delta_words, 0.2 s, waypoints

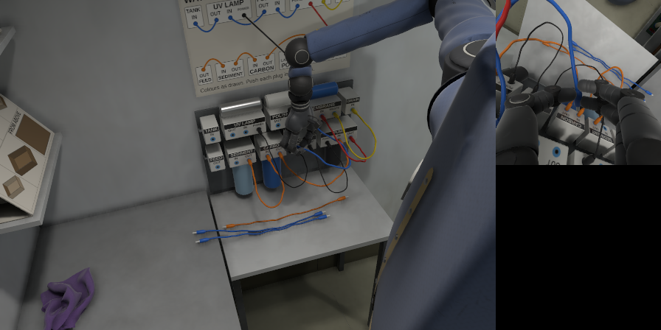R 104 841 1170, -2 100 8, -74 4 -67, 3, tips 0 -15 158, 15 7 162, -15 14 161. Base. Camera 1883, -6 61 79, 100 9 0

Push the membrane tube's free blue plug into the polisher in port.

R left 2 up 25 away 44 cw 18 tipleft 1 close 3t500510495i500489494m500491495 B500500500
